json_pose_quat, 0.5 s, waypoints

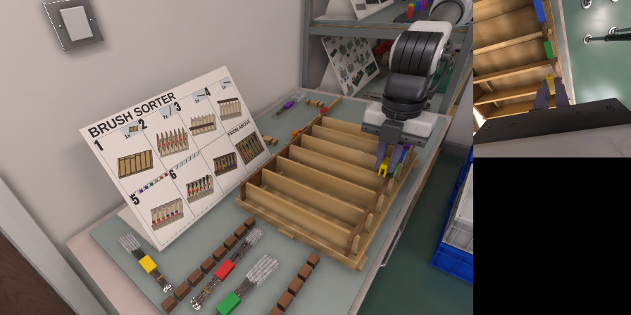R 546 150 937, 1 0 -100, -100 0 -1, 12. Base. Camera 455 673 1308, 58 -57 -58, -75 -65 -10
{"arm": {"position": [0.546, 0.150, 0.937], "rotation": [0.001, -0.706, 0.708, -0.003], "gripper": 0.012}, "base": [0.000, 0.000, 0.000]}

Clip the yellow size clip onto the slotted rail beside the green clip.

{"arm": {"position": [0.539, 0.160, 0.919], "rotation": [0.001, -0.706, 0.708, -0.002], "gripper": 0.000}}
